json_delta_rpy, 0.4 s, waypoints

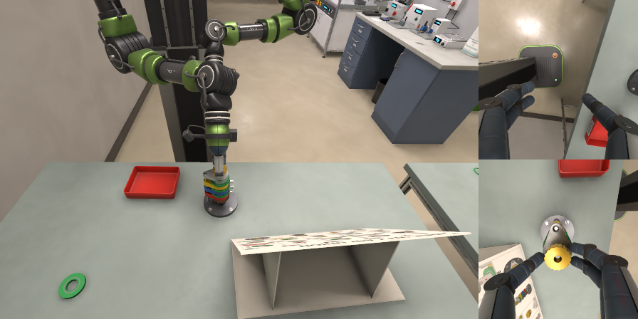R 487 49 1017, -1 1 -100, -99 17 1, 38, tips 0 -30 145, 12 26 146, -12 25 146. L 181 91 1022, 0 0 -100, 99 -12 0, 72, tips 0 45 146, 12 -44 147, -12 -44 147. Base. Camera 919 -17 1482, -68 19 -70, 24 97 4

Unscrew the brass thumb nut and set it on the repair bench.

{"right": {"position": {"x": 1.7, "y": 1.3, "z": 1.3}, "rotation": {"roll": -0.3, "pitch": -0.6, "yaw": -60.3}, "thumb": {"thumb_x": 0.0, "thumb_y": 2.0, "thumb_z": 0.5}, "index": {"index_x": 0.0, "index_y": -0.9, "index_z": 0.0}, "middle": {"middle_x": 0.0, "middle_y": -0.4, "middle_z": 0.5}}, "left": {"position": {"x": 0.0, "y": 0.3, "z": 0.0}, "rotation": {"roll": 0.1, "pitch": 0.0, "yaw": 0.0}, "grip": 0.58, "index": {"index_x": 0.0, "index_y": -0.4, "index_z": 0.0}, "middle": {"middle_x": 0.0, "middle_y": -0.4, "middle_z": 0.0}}, "base": {"forward": -0.1, "left": 0.2, "turn_left": 0.0}}
